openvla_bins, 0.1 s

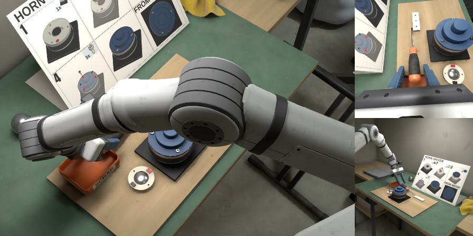R -160 41 1093, 38 2 93, 79 52 -33, 44. Camera 1014, 1 -54 -84

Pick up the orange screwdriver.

129 130 132 128 128 128 103
